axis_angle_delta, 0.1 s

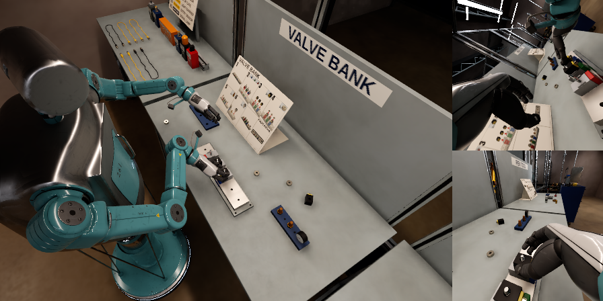R 465 26 101, 65 16 -75, 26 -97 2, 35, tips 15 22 125, 24 72 125, 6 72 126. L 480 259 173, 50 -19 -84, -45 78 -44, 35, tips 15 -22 124, 24 -71 125, 7 -72 126. Base. Camera 328 -525 977, 16 59 -79, 97 -26 0

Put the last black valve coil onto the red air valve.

right position: 0.5 -0.8 3.3; rotation: -0.37 -0.02 -0.93 0.1; gripper: 3.5; thumb: 0.0 -0.1 0.0; index: 0.0 0.1 0.0; middle: 0.0 -0.1 0.0
left position: 0.0 0.0 0.0; thumb: 0.0 0.0 0.0; index: 0.0 0.0 0.0
base: 0.0 0.0 0.0
